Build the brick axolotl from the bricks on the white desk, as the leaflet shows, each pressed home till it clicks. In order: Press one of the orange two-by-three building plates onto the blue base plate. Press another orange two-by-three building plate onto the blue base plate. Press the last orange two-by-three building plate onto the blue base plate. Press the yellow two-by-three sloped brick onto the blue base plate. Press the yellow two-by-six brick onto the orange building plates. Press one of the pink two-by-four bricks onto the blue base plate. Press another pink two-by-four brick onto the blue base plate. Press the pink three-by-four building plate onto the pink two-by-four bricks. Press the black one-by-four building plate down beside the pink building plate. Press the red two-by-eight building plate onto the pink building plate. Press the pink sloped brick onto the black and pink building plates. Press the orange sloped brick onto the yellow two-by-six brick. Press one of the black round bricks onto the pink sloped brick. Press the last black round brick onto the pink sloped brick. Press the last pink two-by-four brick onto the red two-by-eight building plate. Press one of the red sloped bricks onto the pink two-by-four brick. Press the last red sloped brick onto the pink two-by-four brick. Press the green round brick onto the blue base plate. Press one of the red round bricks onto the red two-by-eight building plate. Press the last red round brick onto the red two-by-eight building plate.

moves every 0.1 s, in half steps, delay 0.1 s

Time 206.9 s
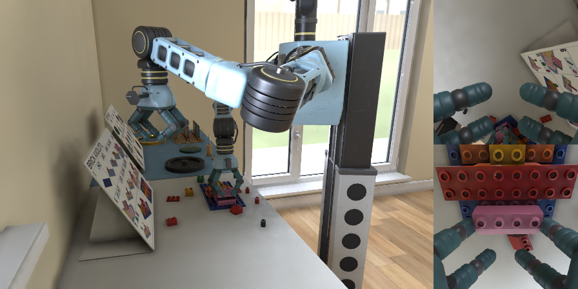C516 R511611505504599485597500523058t519465631i519539631m481519629r481480629e515540586 L470546429499600500410500543022t519519609i519481609m481481609r481519609e528516386

Rt500505500i500491500m500508502r500492502
Rt500506499i500489499m500504501r500496501
Rt500510499i500484498m500497500r500503500
R502500504504500502500t500514497i500478496m500490497r500511497
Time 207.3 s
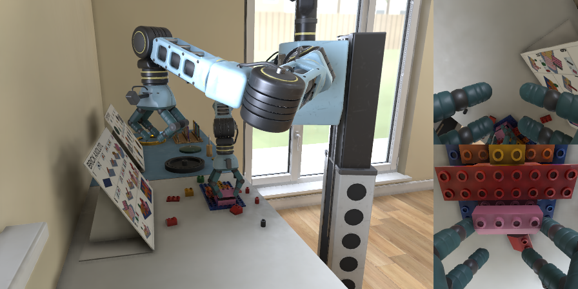C516 R511611505503599485597500522059t519464631i519539631m481525630r481474630e515540586 L470546429499600500410500543022t519519609i519481609m481481609r481519609e528516386

R503502508506498501500t500515498i500475496m500488497r500512497
R503504506t500514498i500478497m500493498r500507498
R502508504t500510499i500482498m500501501r500499501
R502506504t500508500i500486499m500507502r500493502
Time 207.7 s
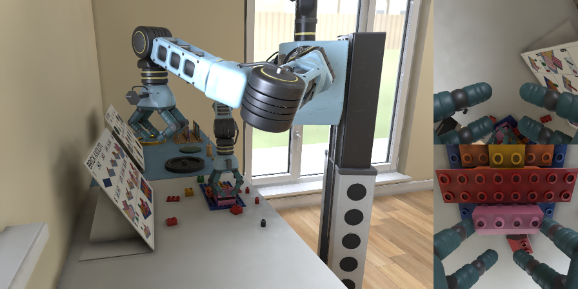C516 R511612506503599487597500523058t519465631i519539631m481515628r481484628e514540586 L470546429499600500410500543022t519519609i519481609m481481609r481519609e528516386

R501504506t500507499i500488499m500509502r500491502
R501502508t500506499i500490499m500508501r500491501
Rt500505499i500491499m500506501r500493501
R499502506t500507499i500488499m500501500r500499500
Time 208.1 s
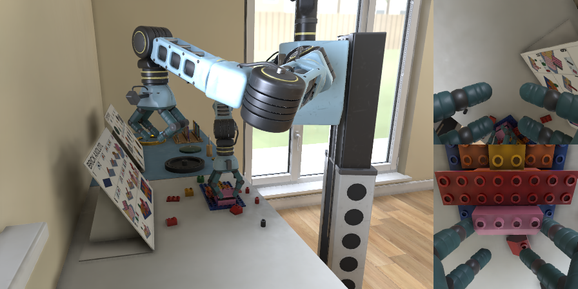C516 R511612506503599487597500523059t518464631i519539631m481524630r481474630e515540586 L470546429499600500410500543022t519519609i519481609m481481609r481519609e528516386

Rt500511499i500482498m500495499r500506499
R500504502t500515498i500476496m500488497r500513497
R502508500t500515498i500475496m500488497
R502504500t500513499i500478497m500494499r500505499
